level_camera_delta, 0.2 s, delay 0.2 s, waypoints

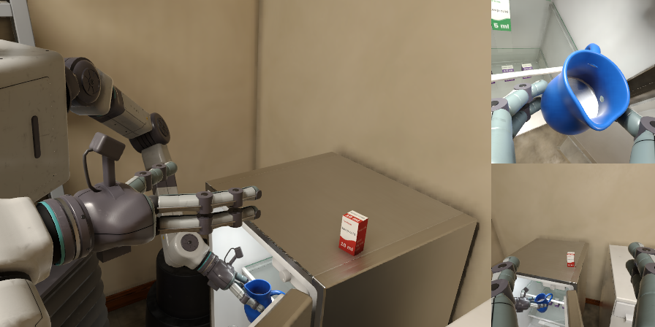R -49 207 414, 70 7 71, 71 -4 -70, 126, tips 0 -75 146, 12 74 147, -12 74 147. L 38 726 786, 80 57 -19, 5 -38 -92, 65, tips 0 42 145, 12 -37 146, -12 -43 147. Camera 1370, 0 39 92, 100 -1 0

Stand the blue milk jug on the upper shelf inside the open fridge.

R500500501 L600540560501463500486t500467491i500528493m500529494
